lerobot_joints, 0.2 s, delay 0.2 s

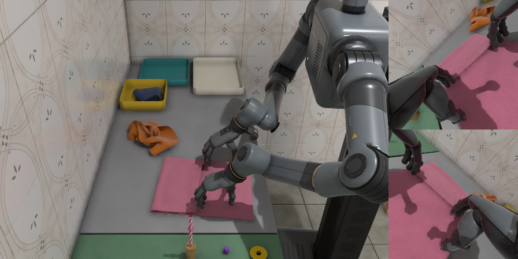R joints 18 21 -73 108 -10 -83 75, 391 55 863, -6 -1 -100, 99 10 -6, 70, tips 16 4 124, 27 90 125, 6 90 125, -16 90 121. L joints 1 77 -56 127 2 -45 77, 396 250 865, -6 0 -100, -99 10 6, 70, tips 17 -3 124, 27 -90 125, 6 -90 124, -16 -90 121. Torso joints 767. Base. Camera 379 1099 1734, 8 -81 -58, -99 -10 0
{"right_j1.pos": 17.9, "right_j2.pos": 20.6, "right_j3.pos": -73.1, "right_j4.pos": 107.7, "right_j5.pos": -9.9, "right_j6.pos": -82.8, "right_j7.pos": 74.7, "right_grip.pos": 73, "right_thumb_x.pos": 16.4, "right_thumb_y.pos": 3.6, "right_thumb_z.pos": 124.0, "right_index_x.pos": 27.5, "right_index_y.pos": 89.8, "right_index_z.pos": 124.9, "right_middle_x.pos": 5.6, "right_middle_y.pos": 90.2, "right_middle_z.pos": 124.6, "right_ring_x.pos": -16.4, "right_ring_y.pos": 89.6, "right_ring_z.pos": 121.1, "left_j1.pos": 1.0, "left_j2.pos": 77.3, "left_j3.pos": -55.8, "left_j4.pos": 127.2, "left_j5.pos": 2.2, "left_j6.pos": -44.8, "left_j7.pos": 76.9, "left_grip.pos": 73, "left_thumb_x.pos": 16.7, "left_thumb_y.pos": -3.5, "left_thumb_z.pos": 123.8, "left_index_x.pos": 27.5, "left_index_y.pos": -89.7, "left_index_z.pos": 124.9, "left_middle_x.pos": 5.6, "left_middle_y.pos": -89.9, "left_middle_z.pos": 124.5, "left_ring_x.pos": -16.5, "left_ring_y.pos": -90.0, "left_ring_z.pos": 120.8, "t1.pos": 767.3, "forward.pos": 0.0, "left.pos": 0.0, "turn_left.pos": 0.0}

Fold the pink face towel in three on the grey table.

{"right_j1.pos": 13.0, "right_j2.pos": 23.3, "right_j3.pos": -78.3, "right_j4.pos": 111.2, "right_j5.pos": -20.8, "right_j6.pos": -82.7, "right_j7.pos": 79.9, "right_grip.pos": 53, "right_thumb_x.pos": 16.4, "right_thumb_y.pos": 12.3, "right_thumb_z.pos": 124.1, "right_index_x.pos": 26.5, "right_index_y.pos": 79.6, "right_index_z.pos": 124.9, "right_middle_x.pos": 5.6, "right_middle_y.pos": 78.9, "right_middle_z.pos": 124.6, "right_ring_x.pos": -15.4, "right_ring_y.pos": 79.4, "right_ring_z.pos": 121.1, "left_j1.pos": -13.2, "left_j2.pos": 78.2, "left_j3.pos": -51.0, "left_j4.pos": 128.8, "left_j5.pos": -17.4, "left_j6.pos": -42.2, "left_j7.pos": 87.7, "left_grip.pos": 56, "left_thumb_x.pos": 17.2, "left_thumb_y.pos": -16.9, "left_thumb_z.pos": 123.3, "left_index_x.pos": 27.0, "left_index_y.pos": -80.7, "left_index_z.pos": 124.9, "left_middle_x.pos": 5.6, "left_middle_y.pos": -81.7, "left_middle_z.pos": 124.5, "left_ring_x.pos": -15.4, "left_ring_y.pos": -79.2, "left_ring_z.pos": 120.8, "t1.pos": 767.3, "forward.pos": 0.0, "left.pos": 0.0, "turn_left.pos": 0.0}
